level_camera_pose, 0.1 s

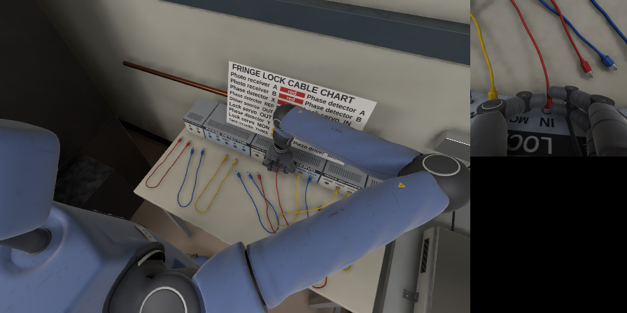R 133 964 547, 2 100 3, -90 0 43, 2, tips 0 -14 159, 15 8 161, -15 13 160. Base. Camera 1001, -6 84 54, 100 7 0
R533741387502600503410500543002t500500500i500500500m500500500 B500500500

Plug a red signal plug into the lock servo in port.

R534741388502600503410500543001t500515490i500487492m500488493
